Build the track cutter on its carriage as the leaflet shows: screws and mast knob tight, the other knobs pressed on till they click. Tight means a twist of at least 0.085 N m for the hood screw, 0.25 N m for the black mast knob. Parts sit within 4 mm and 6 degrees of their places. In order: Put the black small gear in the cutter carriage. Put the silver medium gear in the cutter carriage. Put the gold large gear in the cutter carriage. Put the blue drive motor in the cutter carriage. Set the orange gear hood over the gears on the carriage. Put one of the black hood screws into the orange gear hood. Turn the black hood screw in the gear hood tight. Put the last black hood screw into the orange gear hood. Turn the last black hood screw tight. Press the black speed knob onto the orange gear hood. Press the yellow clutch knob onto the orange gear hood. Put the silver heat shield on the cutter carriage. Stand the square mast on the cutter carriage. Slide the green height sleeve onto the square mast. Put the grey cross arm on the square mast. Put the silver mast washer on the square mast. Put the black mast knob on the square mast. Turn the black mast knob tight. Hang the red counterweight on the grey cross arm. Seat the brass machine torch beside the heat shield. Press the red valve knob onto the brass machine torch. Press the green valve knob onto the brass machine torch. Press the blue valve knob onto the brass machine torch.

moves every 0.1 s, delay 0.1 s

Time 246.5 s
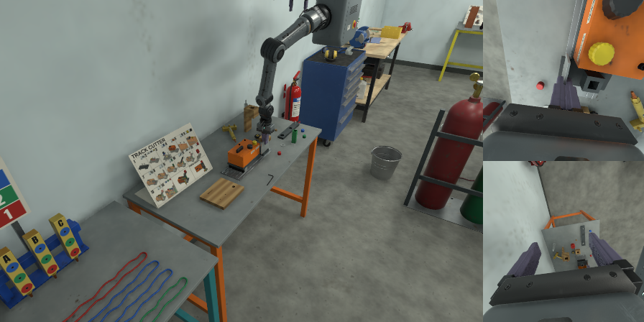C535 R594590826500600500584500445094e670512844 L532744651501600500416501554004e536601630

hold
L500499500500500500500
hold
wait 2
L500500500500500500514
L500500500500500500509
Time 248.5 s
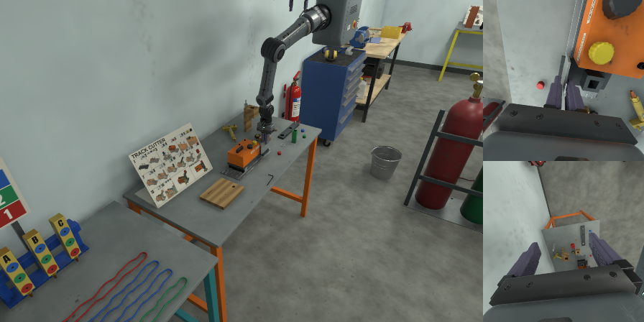C535 R594590826500600500584500445094e670512844 L532743651500600500416500554013e537601629

L500472501
L500465501
L499463503500501500500
L497467510500502500500
L495474521500503500500
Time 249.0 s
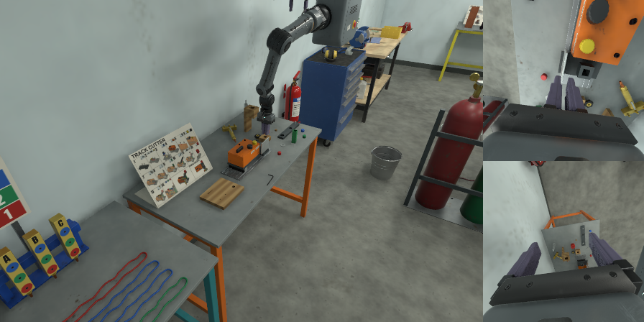C535 R594590826500600500584500445094e670512844 L532726652500600500416500555013e542589621

L493484534500504500500
L490492543500506499500
L488497550500507499500
L487499552500507500520
L488500553500507500500
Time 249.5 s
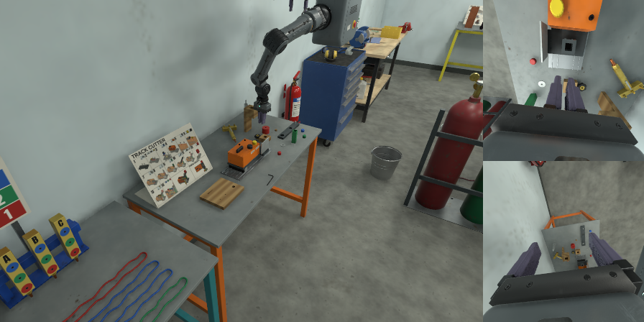C535 R594590826501600500584500445094e670512844 L527720673500600500423500563013e539590625

L488501553499507500500e472518535
L488500553499507500500e472516539
L487500553500508500500e475515540
L488500552500508500500
L488499553500507500500
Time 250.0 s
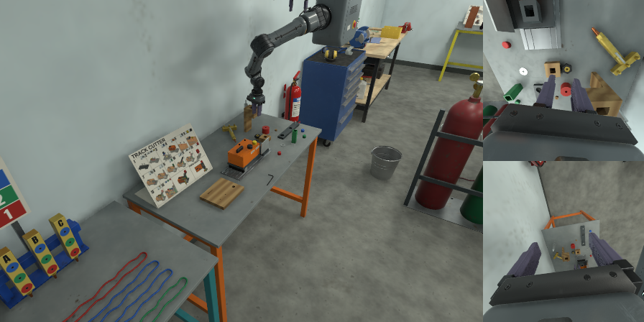C535 R594590826501600500584499445094e670512844 L521720703500600500432500574033e525600644

L488500553500507500500
L488500553500508500500
L489500553500507500500
L489500553500507500500
L488499553500507500500e493505551
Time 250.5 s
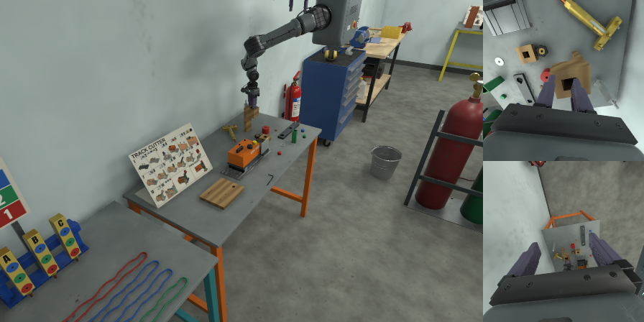C535 R594590826501600500584500445094e670512844 L514720735501600500444501583033e515608674

L488499553500508500500e496503552
L488500552500508500500e500504551
L488500552500507500500e503503553
L488500549500506500500
L490500543500506500500
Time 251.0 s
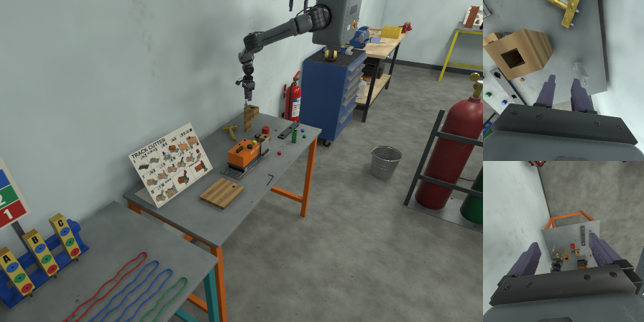C535 R594590826501600500584500445094e670512844 L508720761501600499455501589033e515610697

L493502532500505501500
L496505520500503501500
L498507509
L499506503
L500505500
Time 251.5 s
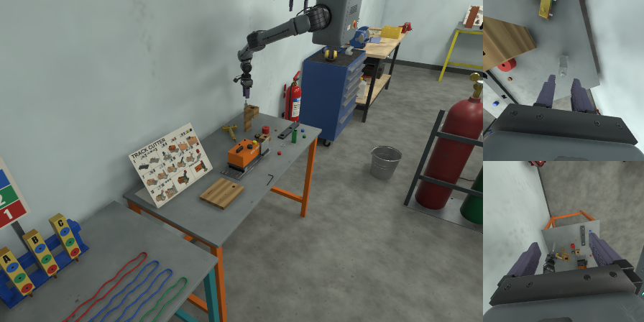C535 R594590826501600500584500445094e670512844 L506722774501600499461501592033e520611714

hold
hold
hold
L500502499
L500503499500499500500
L500505498500498500500
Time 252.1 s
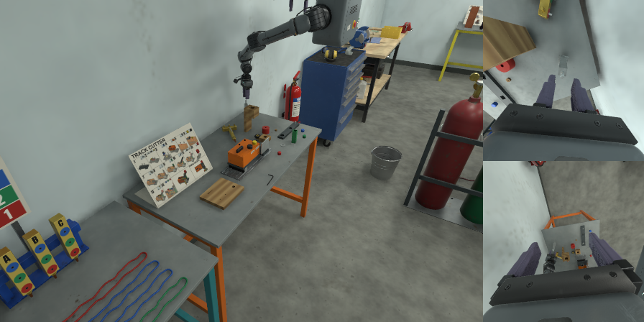C535 R594590826500600500584500445094e670512844 L506723774500600499461501592033e520612714

L499507498500498500500
L499512498500498500500
L500517499
L501521500
L501522500
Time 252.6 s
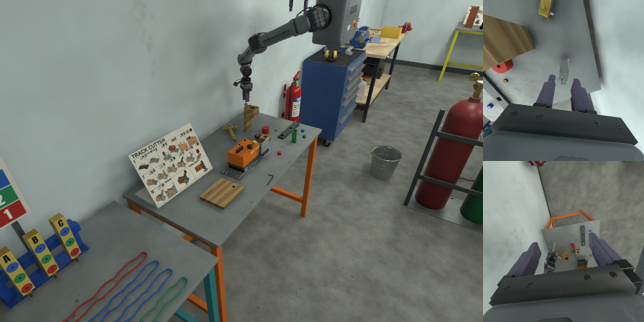C535 R594590826500600500584500445094e670512844 L505729773500600499458501591033e522616715

L500520500
L499517500
L499513501
L500508500
L500503500
